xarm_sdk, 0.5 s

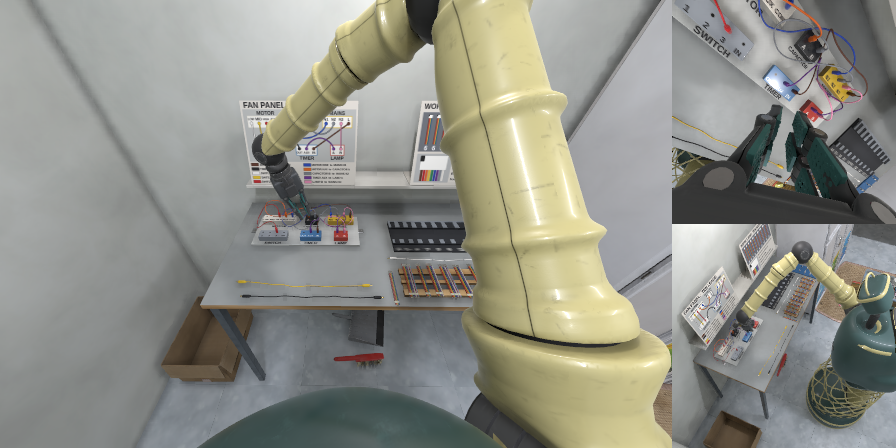R 753 -107 183, 0 -30 -95, 12 -95 30, 17. Base. Head -18 40. Camera 131 -26 639, 73 -24 -64, -31 -95 0
arm.set_servo_cartesian([752.6, -107.5, 182.6, 162.4, 1.8, 6.6])
arm.set_gripper_position(131)
base.move(0.0, 0.0, 0.0)
head.move(-18.1, 40.0)

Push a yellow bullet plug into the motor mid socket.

arm.set_servo_cartesian([651.5, -171.4, 150.4, 155.1, 32.3, 25.3])
arm.set_gripper_position(305)
base.move(0.0, 0.1, 0.0)
